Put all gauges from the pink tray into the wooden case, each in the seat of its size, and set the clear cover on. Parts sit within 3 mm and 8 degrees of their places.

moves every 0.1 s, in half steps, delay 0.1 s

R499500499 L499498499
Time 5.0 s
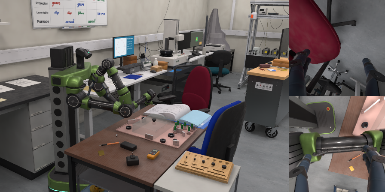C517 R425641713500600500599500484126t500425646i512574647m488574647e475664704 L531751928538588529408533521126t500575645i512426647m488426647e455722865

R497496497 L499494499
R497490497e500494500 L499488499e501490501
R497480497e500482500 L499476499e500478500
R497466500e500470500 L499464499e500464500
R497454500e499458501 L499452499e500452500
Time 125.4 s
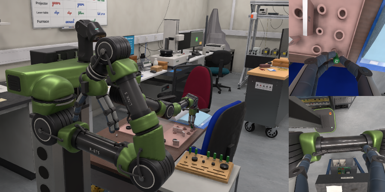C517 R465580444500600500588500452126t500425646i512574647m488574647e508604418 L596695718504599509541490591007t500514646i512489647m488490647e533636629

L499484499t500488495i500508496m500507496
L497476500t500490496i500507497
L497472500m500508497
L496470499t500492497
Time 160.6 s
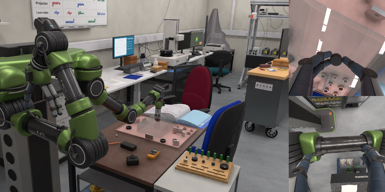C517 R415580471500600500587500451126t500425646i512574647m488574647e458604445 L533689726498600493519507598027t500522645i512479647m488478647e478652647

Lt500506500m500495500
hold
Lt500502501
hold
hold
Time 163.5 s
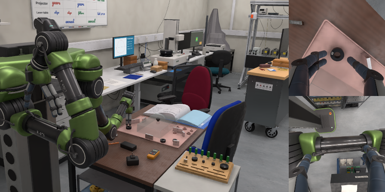C517 R415580471500600500587500451126t500425646i512574647m488574647e459604446 L479698722500600496498504600051t500535646i512467647m488467647e449675633

L499530501
L499538499
L499536499
L499524499
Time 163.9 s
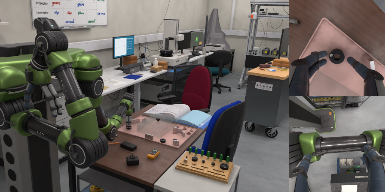C517 R415580471500600500587500451126t500425646i512574647m488574647e459604446 L479704722500600496498504600051t500535646i512467647m488467647e448676632

hold
hold
Lt500496500i500505500m500504500
Lt500495500m500505500
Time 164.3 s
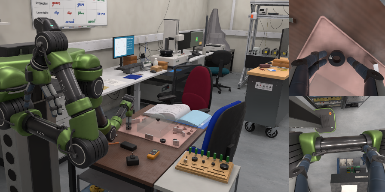C517 R415580471500600500587500451126t500425646i512574647m488574647e459604446 L479705722500600497498503600050t500534646i512468647m488468647e448676631

Lt500495500i500505500m500505500
Lt500495500i500506500m500505500
Lt500494500i500505500m500505500
Li500505500m500505500
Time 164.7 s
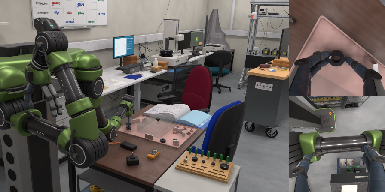C517 R415580471500600500587500451126t500425646i512574647m488574647e459604446 L479705722500600497498503600037t500529646i512475647m488474647e448676631

Lt500499500i500501500m500505500
Lt500496499i500504499m500503499
Lt500489497i500508498m500507498
Lt500483494i500512496m500511496
Lt500483494i500513496m500512496
L499498499t500483495m500513496
L497494500
L497486500i500513496
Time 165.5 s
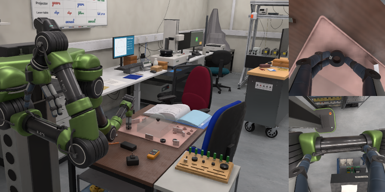C517 R415580471500600500587500451126t500425646i512574647m488574647e459604446 L479705722500600496498504600034t500527645i512476647m488476646e448676631

L497478500
L497470500
L499470499
L499474499
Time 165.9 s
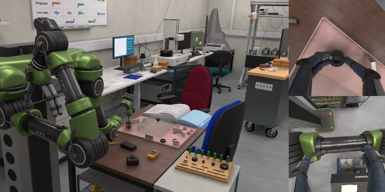C517 R415580471500600500587500451126t500425646i512574647m488574647e459604445 L479702722500600496498504600034t500527645i512476647m488476646e449676632

hold
hold
L497496500
hold
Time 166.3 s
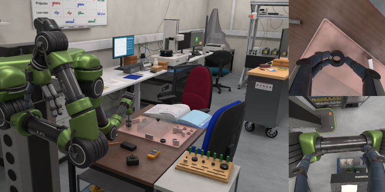C517 R415580471500600500587500451126t500425646i512574647m488574647e459604445 L479700722500600496498504600034t500527645i512476647m488476646e449676632

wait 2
L501476496
L508452488500504500500
L526428472500508500500
L543420450500514500500
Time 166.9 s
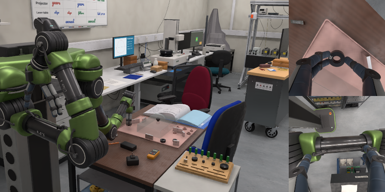C517 R415580471500600500587500451126t500425646i512574647m488574647e459604446 L480695721500600496500504600034t500527645i512476647m488476646e450675633

L564424428500520500500
L582434412500524500500
L591450402500526500500
L597464396499528499500
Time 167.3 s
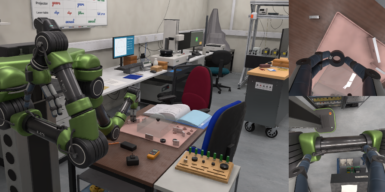C517 R415580471500600500587500451126t500425646i512574647m488574647e459604446 L492684709499600497512503599034t500527645i512476647m488476646e455675630

L597478393499530499500
L598486392499530499500
L599492390499530499500
L601496392499530499500
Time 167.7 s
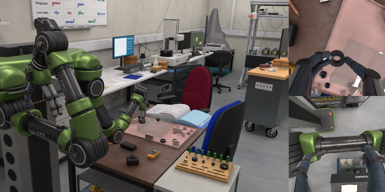C517 R415580471500600500587500451126t500425646i512574647m488574647e459604446 L508681692499600497527503596034t500527645i512476647m488476646e459677624

L601498392500530500500
L601498392500530500500
L599496390500530500500
L598496392499528499500
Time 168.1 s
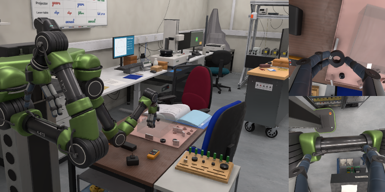C517 R415580471500600500587500451126t500425646i512574647m488574647e459604446 L524682675498600498543503590034t500527645i512476647m488476646e465677617

L599496393499528499500
L601496392499530499500
L601496392499530499500
L599496390499530499500
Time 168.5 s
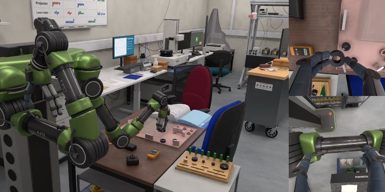C517 R415580471500600500587500451126t500425646i512574647m488574647e459604446 L541681658497600498557503582034t500527645i512476647m488476646e471676612

L599496390500530500500
L601496392500530500500
L601496392500530500500
L601496392499530499500
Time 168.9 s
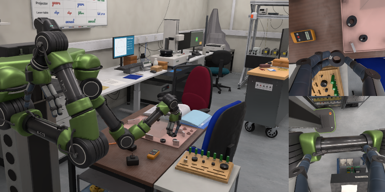C517 R415580471500600500587500451126t500425646i512574647m488574647e459604446 L559681639496600498571504571034t500527645i512476647m488476646e479673607

L599496390499530499500
L599496390499530499500
L599496390500530497500
L599496390500530497500
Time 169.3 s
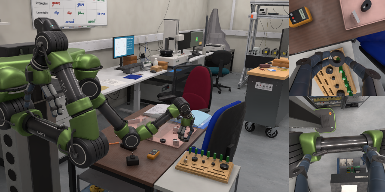C517 R415580471500600500587500451126t500425646i512574647m488574647e459603446 L573681625496600498580504560034t500527645i512476647m488476646e488668601

L598498392500530497500
L598500392500528500500
L599510393500528500500
L597520396499528499500
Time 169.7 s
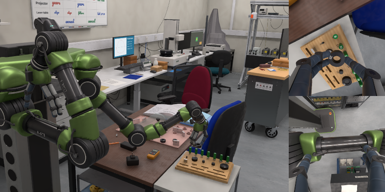C517 R415580471500600500587500451126t500425646i512574647m488574647e459603446 L592682606495600499589505545034t500527645i512476647m488476646e498660595

L589536405500526497500t500485496
L575550417500524497500
L554558439500518497500
L533556462
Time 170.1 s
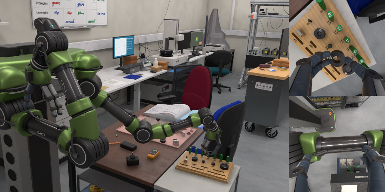C517 R415580471500600500587500451126t500425646i512574647m488574647e459603446 L604690593495600500594504533034t500527645i512476646m488476646e505653590

L515538481
L504520493
hold
hold
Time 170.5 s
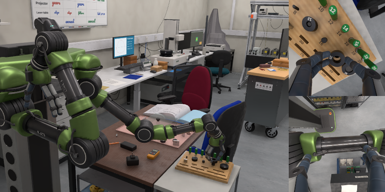C517 R415580471500600500587500451126t500425646i512574647m488574647e459603446 L605694592496600500595504532034t500527645i512476646m488476646e505652589

hold
L497498500
hold
L497502500
L497508500
L497512500
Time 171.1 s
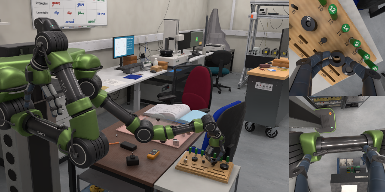C517 R415580471500600500587500451126t500425646i512574647m488574647e459603446 L605695592496600500595504532034t500527645i512476646m488476646e505653589

L497514500
L497512500
L497512500
L497510500
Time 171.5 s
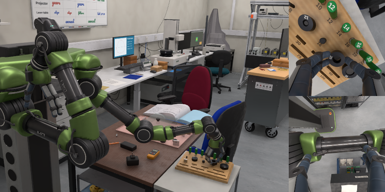C517 R415580471500600500587500451126t500425646i512574647m488574647e459603446 L605697592496600500595504532034t500527645i512476646m488476646e504653589

L499508499
L499504499
hold
hold
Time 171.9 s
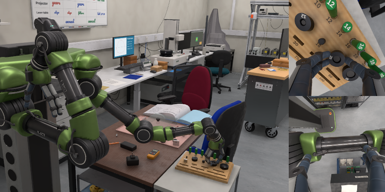C517 R415580471500600500587500451126t500425646i512574647m488574647e459603446 L605699592496600500595504532034t500527645i512476646m488476646e504653589

L497500500t500489497i500510497m500510497
Lt500496499i500504499m500503499
L497498500501500501500t500501500i500499500m500499500
Lt500502500i500498500m500498500
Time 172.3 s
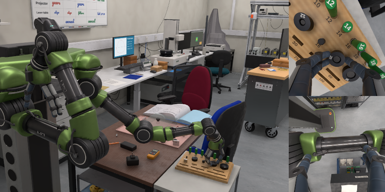C517 R415580471500600500587500451126t500425646i512574647m488574647e459603446 L605700592496600500595504532036t500528645i512475647m488475646e504653589

Lt500503500i500497500m500497500
Lt500503500i500497500m500497500
hold
Lt500501500i500496500m500497500
Li500497500
hold
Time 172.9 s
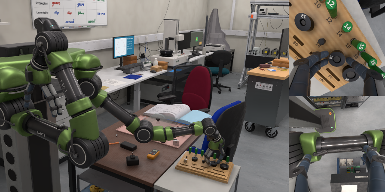C517 R415580471500600500587500451126t500425646i512574647m488574647e459603446 L605699592496600500595504532045t500531645i512469647m488470647e505653589

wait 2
L497494500
L496476502
L493452507
L480430525500498497500
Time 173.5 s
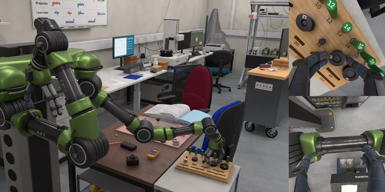C517 R415580471500600500587500451126t500425646i512574647m488574647e459603446 L605697592496600500595504532045t500531645i512469647m488469647e505653589

L463416545500494497500
L443418567500490497500
L429424585497486497500t500497501i500504500m500504500
L419438596497484497500t500489501i500512500m500512500
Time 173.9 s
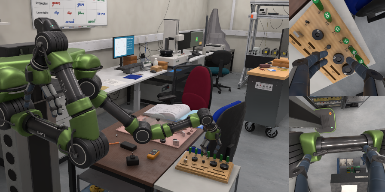C517 R415580471500600500587500451126t500425646i512574647m488574647e459603446 L597683603498600500593502537041t500530645i512471647m488471647e501657592

L410448602497484497500t500489500i500512500m500512500
L405460605500482497500t500498500i500502500m500502500
L402468605500482497500t500492497i500506498m500506498
L398478604500480497500t500498499i500502499m500502499
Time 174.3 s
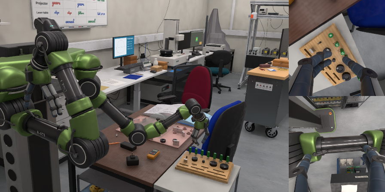C517 R415580471500600500587500451126t500425646i512574647m488574647e459603446 L584677617500600499589500545026t500522645i512479646m488479646e493664599

L396486603498480496500t500492498i500507499m500506499
L395492601498478496500t500489497i500509498m500509498
L393496600498478496500t500487495i500511497m500510497
L392498599500478497500t500503502i500499501m500499501
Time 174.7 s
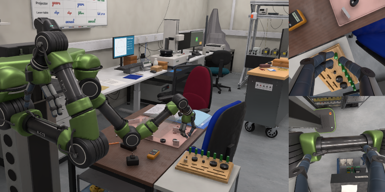C517 R415580471500600500587500451126t500425646i512574647m488574647e459603446 L568676633503600498584498555004t500510641i512489644m488488644e484670605

L390498597501478496500t500508504i500494503m500495503
L389498596500476494500t500509504
L387498595500476494500i500497501m500497501
L387498595500474494500
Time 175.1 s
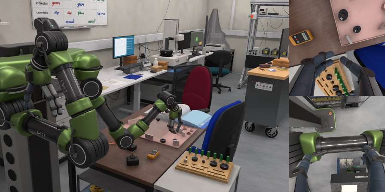C517 R415580471500600500587500451126t500425646i512574647m488574647e459604446 L549676650507600498575496566017t500518645i512483647m488484647e473675610

L386500593501474496500
L387504592501474496500
L387510592500474494500
L391524590501472493500
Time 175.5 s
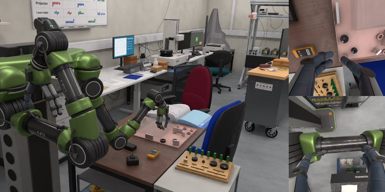C517 R415580471500600500587500451126t500425646i512574647m488574647e459604446 L534677663510599499566494575018t500518645i512483647m488483647e463679613

L397540587501474493500
L411560575503476494500
L429574562503482497500
L451574541501488499500
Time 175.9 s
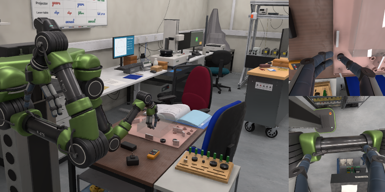C517 R415580471500600500587500451126t500425646i512574647m488574647e459604446 L519685676514599501555491583018t500518645i512483647m488483647e453682612

L471566522501492499500
L485544510
hold
hold
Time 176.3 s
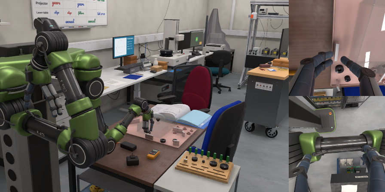C517 R415580471500600500587500451126t500425646i512574647m488574647e459604446 L516693679514599502552491585018t500518645i512483647m488483647e449684609

hold
hold
L499500499
L499502499
L499516499
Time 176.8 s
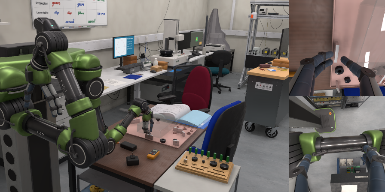C517 R415580471500600500587500451126t500425646i512574647m488574647e459604446 L516694679514599502552491585018t500518645i512483647m488483647e448684608

L499532501
L499540501
L497538500
L499526499
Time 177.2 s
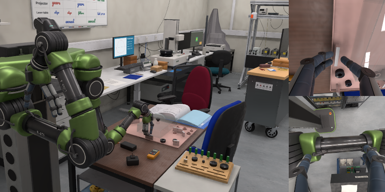C517 R415580471500600500587500451126t500425646i512574647m488574647e459604446 L516699679514599502552491585018t500518645i512483647m488483647e447685606

hold
hold
Lt500496500i500505500m500504500
Lt500495500m500505500
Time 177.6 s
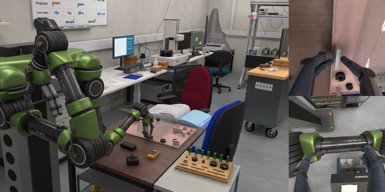C517 R415580471500600500587500451126t500425646i512574647m488574647e459604446 L516701679514599502552491585016t500517645i512484647m488484647e446685606

L497498500t500495500i500505500m500505500
Lt500495500i500506500m500505500
Lt500495500i500506500m500505500
Lt500501500i500501500m500505500
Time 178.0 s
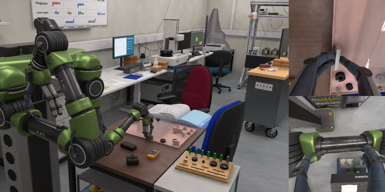C517 R415580471500600500587500451126t500425646i512574647m488574647e459604446 L516701679514599502552491585006t500513646i512489648m488489647e446685606

Lt500495498i500504498m500503499
Lt500487494i500510495m500509496
Lt500479489i500515492m500514492
Lt500479489i500516492m500515492
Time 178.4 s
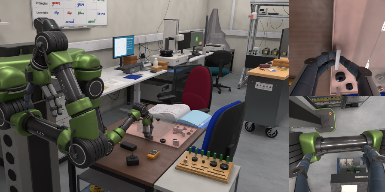C517 R415580471500600500587500451126t500425646i512574647m488574647e459604446 L516701679514599502552491585004t500511645i512490647m488490647e446685606

Li500517492m500516492
L499494499
L499490499
L497484500
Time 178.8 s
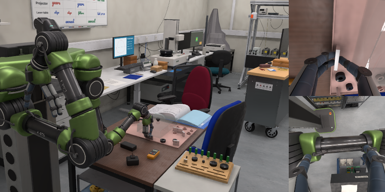C517 R415580471500600500587500451126t500425646i512574647m488574647e459604446 L516701679514599502552491585003t500510644i512490646m488490646e446685606

L497478500
L497472500
L497468500
hold
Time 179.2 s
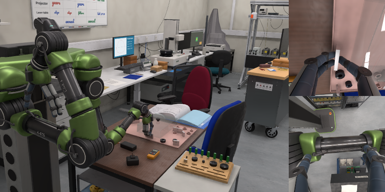C517 R415580471500600500587500451126t500425646i512574647m488574647e459604446 L516697679514599502552490585003t500510644i512490646m488490646e447684607

L499484499
hold
hold
hold
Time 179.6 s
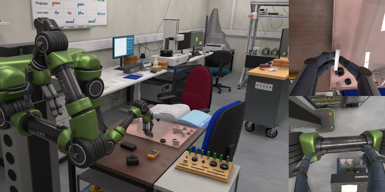C517 R415580471500600500587500451126t500425646i512574647m488574647e459604446 L516696679514599502552491585003t500510644i512490646m488490646e448684607

hold
L501474499
L511452497
L534428490497500500500
L560420479494498500500t500482491
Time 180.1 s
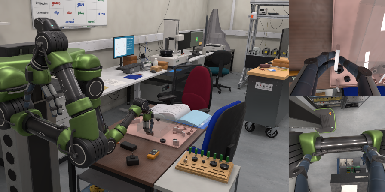C517 R415580471500600500587500451126t500425646i512574647m488574647e459604446 L518691678514599502552491585003t500510644i512490646m488490646e450683610

L588424467492498500500
L609436456489496500500
L621454443489496500500
L625468436489496500500
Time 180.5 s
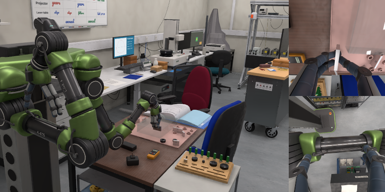C517 R415580471500600500587500451126t500425646i512574647m488574647e459604446 L534680673514599497551495586003t500510644i512490646m488490646e463678616

L625482428490496499500
L623490423492496500500
L620496415493496499500
L616498411494496500500
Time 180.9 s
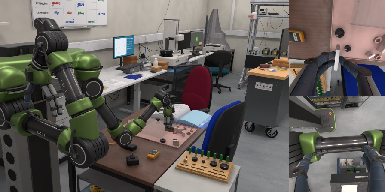C517 R415580471500600500587500451126t500425646i512574647m488574647e459604446 L554679661513599492549500587003t500510644i512490646m488490646e476673615

L611498404494496500500
L607496400
L602494393496498499500
L598492389497496497500
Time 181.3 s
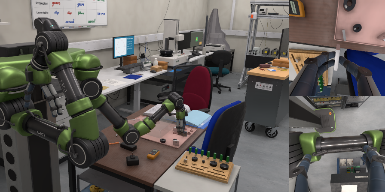C517 R415580471500600500587500451126t500425646i512574647m488574647e459604446 L573679644513599490547503588003t500510644i512490646m488490646e486667610

L592490386
L588490382
L583488378500498497500
L578486376500498497500
